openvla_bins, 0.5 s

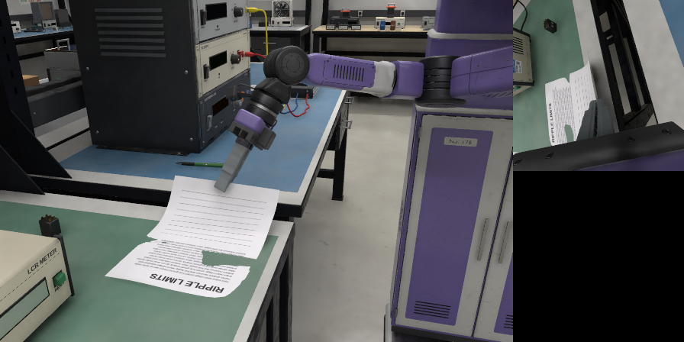R -65 27 863, -47 88 0, 22 11 97, 2. Camera 1256, -1 -92 -38

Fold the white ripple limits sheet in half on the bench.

126 113 115 176 130 112 0
